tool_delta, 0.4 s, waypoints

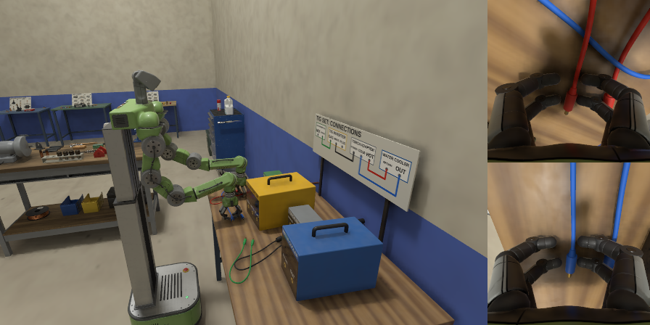R -98 876 1405, 0 100 0, 96 0 28, 28, tips 18 -24 131, 18 20 131, -18 20 131, -18 -19 131. L -37 876 1686, 0 100 0, -70 0 72, 27, tips 18 24 131, 18 -19 131, -18 -20 131, -18 20 131. Base. Camera 877, -1 35 94, 100 2 0

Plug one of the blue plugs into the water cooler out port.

R500500500500500500486t500508500i500492500m500492500r500508500 L500500500500500500486t500492500i500508500m500508500r500492500 B500499500
